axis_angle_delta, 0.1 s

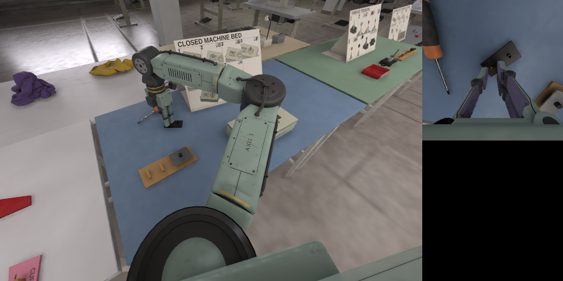R 752 57 36, 0 0 -100, -76 -65 0, 18. Base. Head -13 51. Camera 230 -18 492, 62 -15 -77, -23 -97 0

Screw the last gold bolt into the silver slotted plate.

position: 0.0 0.0 0.0; rotation: 0.98 -0.21 -0.01 0.5; gripper: 0.0
base: 0.0 0.0 0.0
head: 0.1 0.0
